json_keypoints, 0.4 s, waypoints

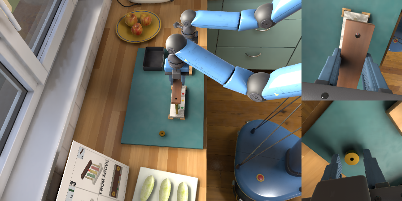R 614 -212 34, 0 0 -100, 40 92 0, 40. L 610 66 160, 0 0 -100, -99 -15 0, 37. Camera 457 696 1066, 23 -48 -85, -96 -26 -11
{"right": {"points": [614.1, -212.5, 154.1, 601.5, -239.9, 34.1, 625.9, -184.6, 34.2]}, "left": {"points": [609.8, 65.7, 279.7, 581.8, 61.8, 159.6, 638.6, 70.2, 159.8]}}

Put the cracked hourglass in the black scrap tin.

{"right": {"points": [611.9, -208.1, 204.6, 588.8, -226.8, 84.5, 635.5, -188.6, 84.7]}, "left": {"points": [600.3, 160.4, 285.6, 574.8, 156.9, 165.5, 626.3, 164.6, 165.6]}}
